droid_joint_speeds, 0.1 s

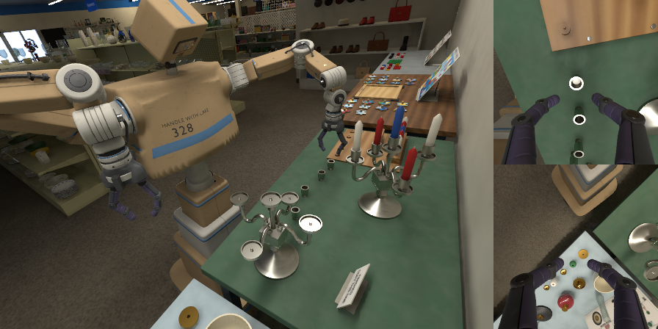R joints 146 51 -123 133 -77 32 114, 288 -325 262, 0 0 -100, 62 78 1, 36, tips 0 -27 146, 0 26 146. L joints 112 56 -130 92 -68 11 -53, 388 450 97, 0 0 -100, 100 4 0, 50, tips 0 34 146, 0 -33 147. Torso joints 479. Base. Camera 803 -426 637, -63 57 -53, 72 69 -12

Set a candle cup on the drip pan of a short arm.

[-0.02, 0.00, -0.01, 0.01, 0.01, -0.03, 0.01, 0.71, 0.000, 0.000, 0.000, 0.000, 0.000, 0.000, -0.54, 0.11, 0.46, -0.18, -0.04, -0.28, 0.10, 0.60, 0.000, 0.000, 0.000, 0.000, 0.000, 0.000, 0.008, 0.000, 0.000, 0.00]
